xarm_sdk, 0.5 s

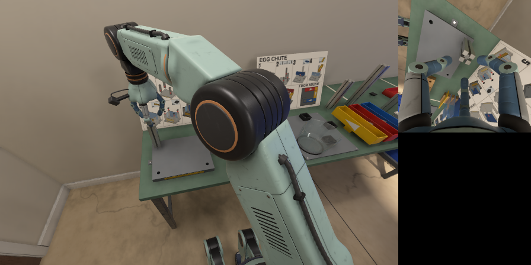R 505 284 199, 1 0 -100, 100 -1 1, 55, tips 0 -35 146, 31 18 147, -31 18 146. Base. Head -12 48. Camera 61 194 574, 65 -14 -74, -21 -98 0
arm.set_servo_cartesian([505.3, 284.3, 199.3, 179.7, 0.0, 89.2])
arm.set_gripper_position(328)
arm.move_thumb(0.0, -35.3, 146.3)
arm.move_index(30.7, 17.8, 146.8)
arm.move_middle(-30.6, 17.8, 146.3)
base.move(0.0, 0.0, 0.0)
head.move(-11.9, 48.0)

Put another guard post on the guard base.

arm.set_servo_cartesian([498.0, 253.6, 199.6, 179.7, 0.0, 89.2])
arm.set_gripper_position(329)
arm.move_thumb(0.0, -34.6, 146.5)
arm.move_index(30.6, 17.8, 146.9)
arm.move_middle(-30.4, 17.7, 146.3)
base.move(0.2, 0.2, 0.0)
head.move(-11.7, 48.0)
